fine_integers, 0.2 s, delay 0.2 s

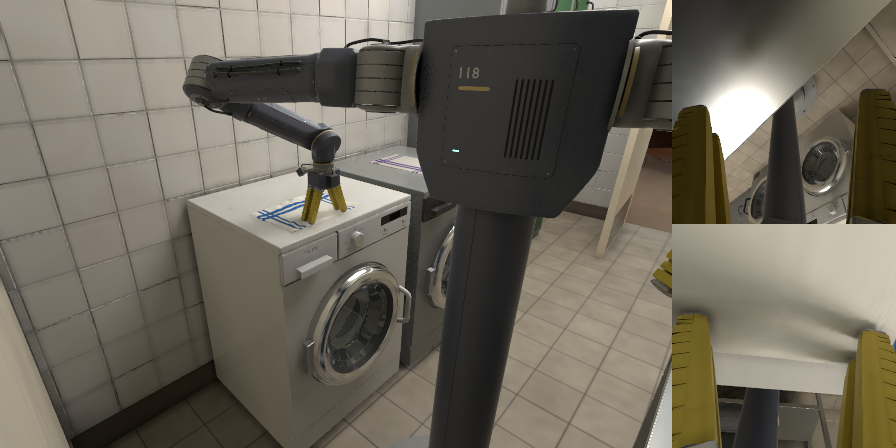R -161 -517 852, 0 0 -100, -97 23 0, 110. L 465 249 1171, 0 0 -100, 56 -83 0, 110. Camera 789 111 1319, -78 -48 -40, -52 85 -1
-16123,-51721,85229,19482,-24619,25,11020,46529,24947,117131,30025,9223,-12,11011

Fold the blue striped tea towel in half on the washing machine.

-16077,-51663,85528,19277,-24799,4,11020,46520,24928,117141,30026,9223,-9,11015
